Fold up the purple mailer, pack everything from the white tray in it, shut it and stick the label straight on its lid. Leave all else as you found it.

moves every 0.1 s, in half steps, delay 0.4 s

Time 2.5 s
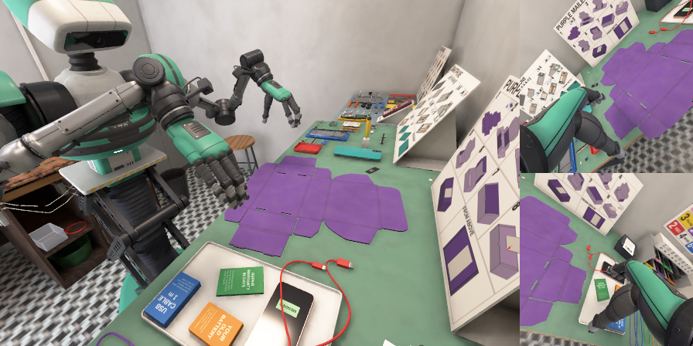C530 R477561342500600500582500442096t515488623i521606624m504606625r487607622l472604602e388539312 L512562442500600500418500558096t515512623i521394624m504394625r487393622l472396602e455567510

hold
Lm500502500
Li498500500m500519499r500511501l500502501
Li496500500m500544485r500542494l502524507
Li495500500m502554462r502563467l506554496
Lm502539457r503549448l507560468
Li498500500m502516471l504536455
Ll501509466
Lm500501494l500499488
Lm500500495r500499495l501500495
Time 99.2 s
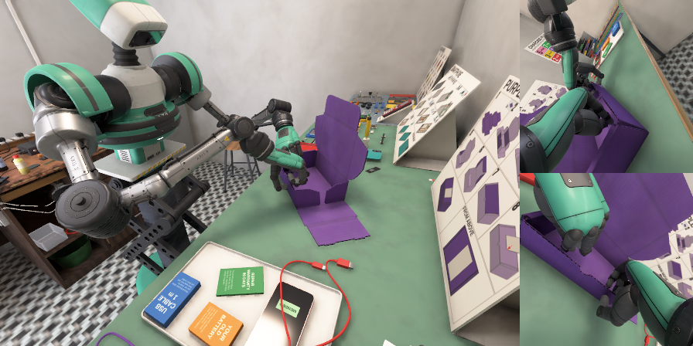C530 R517591381512599488598491520007t517530607i518560608m506544575r491540566l479539560e419566335 L519592410530592475520519596000t507452622i518458623m506456574r490459566l478461559e464584503

Rt500503500i500496500
Rt500500499i500499499m500500499
Rt501505496i501495496m500500497r500500498l500500498
Rt501510493i502491493r500500497
Rt502514492i503489492m500500497l500500497
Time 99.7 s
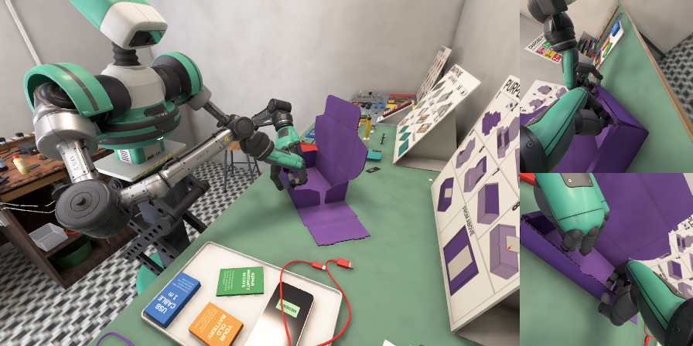C530 R517591381512599488598491520000t517535607i519553608m506544575r491540566l479539560e419566335 L519592410530592475520519596000t507452622i518458623m506456574r490459566l478461559e464584503

Ri502490493m500500497r500500497
Rt502515492i503487492m500500497r499500497l501500497
R498498500500502500500m500500497r499500497
R487498504500510500500m500500497r500500497l500501498
R473496508500518500500m500500497r500501497l500500498
R464496511500524500500
R462498511500526500500m500500497r500501498l500501498
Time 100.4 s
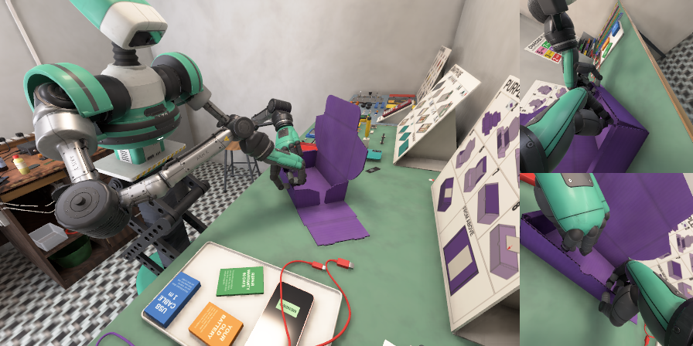C530 R517591381512599488598490520000t518536606i519550607m506544569r490540561l479539555e419566335 L519592410530592475520519596000t507452622i518458623m506456574r490459566l478461559e464584503

R464500515500526500500
R463500517500526502500
R465500522500528502500m500501498r500501499l500501499 L500500500
R465502522500528502500
R467502522500528500500 L500500502500502500500
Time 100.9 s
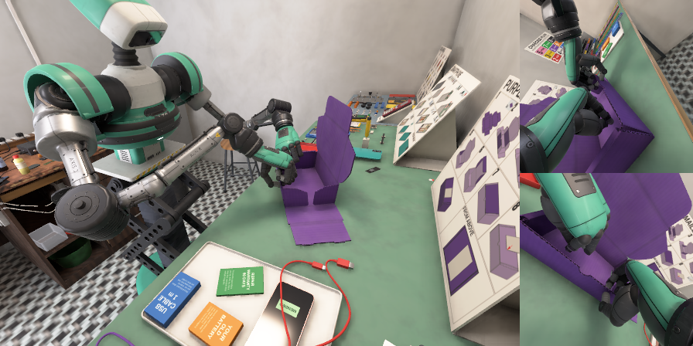C530 R509591383510599487599490503000t518536606i519550607m507544565r490541558l479540552e417568336 L519592410530592475520519596000t507452622i518458623m506456574r490459566l478461559e464584503

R467500520500528500500r499501499 L502498502500506500500
R467500520500528502500e515508520 L503498504500508500500
R469500520498526502500 L505502505498508500500
R480498511498516502500 L503516504
R491498505500506502500 L502534502500502500500
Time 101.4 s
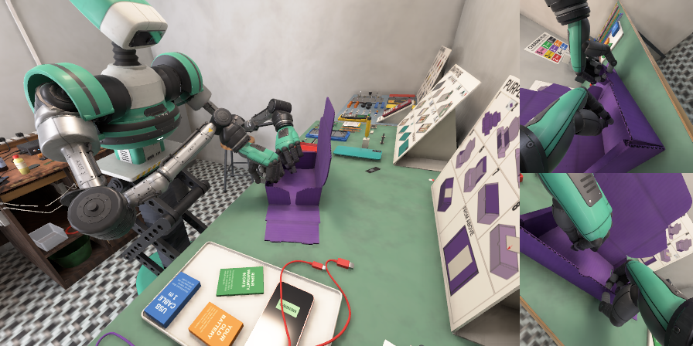C530 R501591388507599485597490479000t518536606i519550607m507545562r490542556l478542551e418572340 L519592410530592475521519596000t507452622i518458623m506456574r490459566l478461559e464584503

L500542500
R500500500 L498540500
L498530502
hold
hold
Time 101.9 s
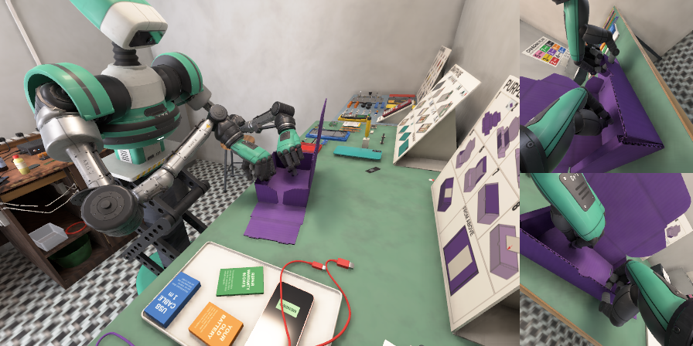C530 R495591391504599484593490465000t518536606i519550607m507545562r490543556l478542551e420573343 L520597411529592473526519595000t507452622i518458623m506456574r490459566l478461559e464584504

hold
hold
hold
hold
hold
hold
hold
hold
hold
hold
hold
hold
hold
hold
hold
hold
Ri503486489
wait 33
R502502500
hold
hold
hold
hold
hold
R502502500500500500500
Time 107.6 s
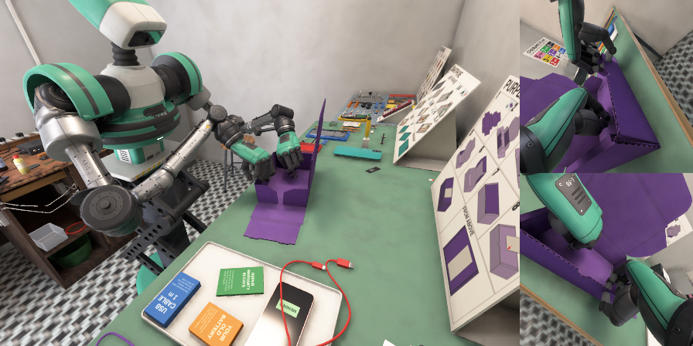C530 R495591391504599484593490465000t518537606i520550607m507545562r490543556l478542551e420573343 L520597411530591472526520594000t507452622i518458622m506456574r490459566l478461559e463585504

hold
Rt502511494i502489492
Rt501504498i501496497 L500530500
Rt500499500i500501500 L500532498
Rt500499500 L500534498
R504496499t500498500i500502501
R503470496500498502500t500497500i500502500
R503442492502490500500t500494501i499507500m500499502r500499501l500499501
R505448474504468501500t500490501i498513500m500499505r501497503l500500503
R509474451506448501500t499490501i498514500m500499506r500498506l500499503
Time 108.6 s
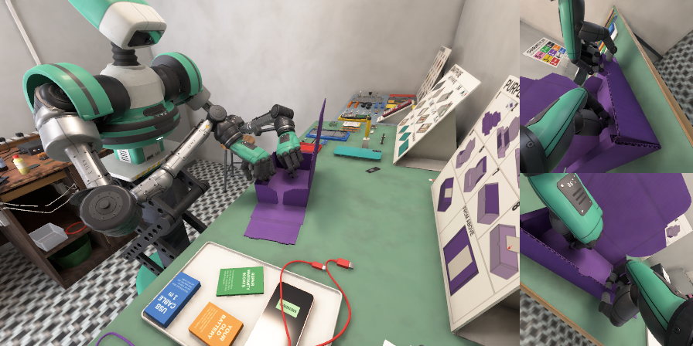C530 R495591391505599484593490465000t518536607i520552608m507545562r490543556l478542551e420573343 L520597411530591472526520594000t507453622i518459622m506456574r490459566l478461559e463585504

R508496439506438501500t499494500m500500506l501497504
R506500438508434499500t500499499i499504500m500500506r500500503l501498504
R506502440508434499500t500501499m500500505r500500502l501500502
R508504441508434497500t500499499i499503500r500500502l501500502
R508510441508434499500t498492500i499508500r500500502l500500502
